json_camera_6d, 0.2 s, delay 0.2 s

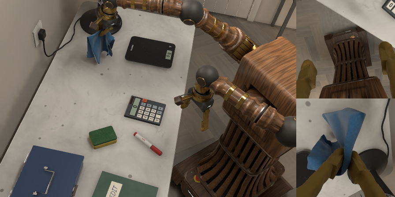R -196 -284 1572, -29 43 86, -61 -77 18, 3. L 165 63 1330, -9 63 77, -56 -67 48, 100. Camera 1965, 10 -63 -77
{"right": {"position": [-0.196, -0.284, 1.572], "rotation": [-0.741, 0.469, -0.480, -0.607, -0.774, 0.180], "gripper": 0.003}, "left": {"position": [0.165, 0.063, 1.330], "rotation": [-0.821, 0.387, -0.421, -0.563, -0.669, 0.484], "gripper": 0.100}}

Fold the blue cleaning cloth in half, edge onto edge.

{"right": {"position": [-0.196, -0.284, 1.572], "rotation": [-0.741, 0.469, -0.481, -0.606, -0.776, 0.177], "gripper": 0.000}, "left": {"position": [0.165, 0.063, 1.330], "rotation": [-0.821, 0.386, -0.421, -0.563, -0.669, 0.484], "gripper": 0.100}}
